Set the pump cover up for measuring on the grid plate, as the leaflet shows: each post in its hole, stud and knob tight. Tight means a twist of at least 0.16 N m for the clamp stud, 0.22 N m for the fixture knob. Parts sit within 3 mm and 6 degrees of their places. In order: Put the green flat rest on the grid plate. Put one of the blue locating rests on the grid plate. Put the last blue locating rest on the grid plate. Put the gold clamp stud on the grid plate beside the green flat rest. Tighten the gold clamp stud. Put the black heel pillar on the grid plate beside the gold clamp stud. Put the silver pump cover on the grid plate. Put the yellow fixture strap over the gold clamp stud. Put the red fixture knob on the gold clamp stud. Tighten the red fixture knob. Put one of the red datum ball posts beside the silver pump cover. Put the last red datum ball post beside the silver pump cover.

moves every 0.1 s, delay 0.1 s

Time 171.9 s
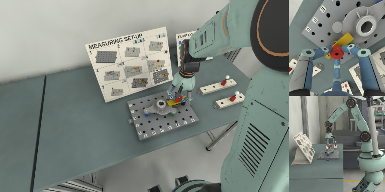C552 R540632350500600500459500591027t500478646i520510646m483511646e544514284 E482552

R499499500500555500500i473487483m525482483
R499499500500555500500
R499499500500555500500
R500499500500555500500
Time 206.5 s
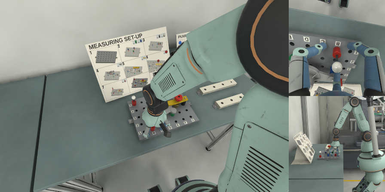C552 R509647318499600501400499502060t500462647i533519646m467519647e536512276 E482552

R500479500
R500470500
R502462501501500501500
R508455504505500503500
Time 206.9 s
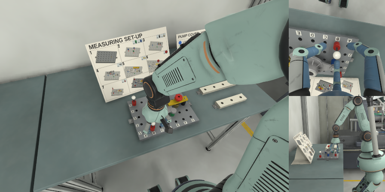C552 R509636318498600502400498502060t500462647i533519646m467519647e540510269 E482552

R517454508511500504500
R530463513520500506500
R542473519526500506500
R549482523525501501500
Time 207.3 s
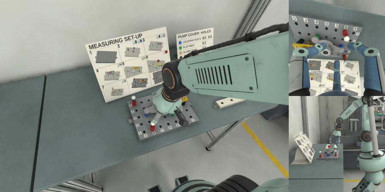C552 R518618324490597524401489500060t500462647i533519646m467519647e551506248 E482552

R550489526519502496500
R550494528511502493500
R551497527505502492500
R548500525503503492500
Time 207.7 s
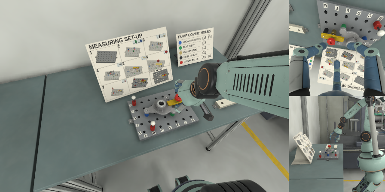C552 R540613335494589546400494499060t500462647i533519646m467519647e548507236 E482552

R544501523503503493500
R538502519502502494500
R532503516502501494500
R526504514501501495500
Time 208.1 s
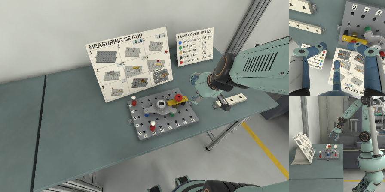C552 R559613346504587549400503502060t500462647i533519646m467519647e544506247 E482552

R520503511
R511502505500501498500
R504501501
hold
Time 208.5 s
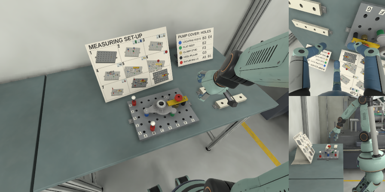C552 R564614348507587549400506503060t500462647i533519646m467519647e544506251 E482552

hold
hold
hold
hold
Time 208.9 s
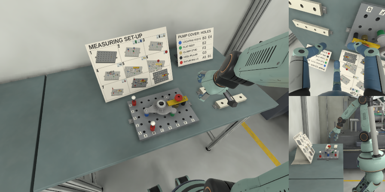C552 R564614348507587549400507503060t500462647i533519646m467519647e544506251 E482552

hold
hold
hold
hold
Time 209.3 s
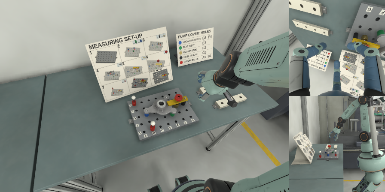C552 R564614348507587549400507503060t500462647i533519646m467519647e544506251 E482552

done
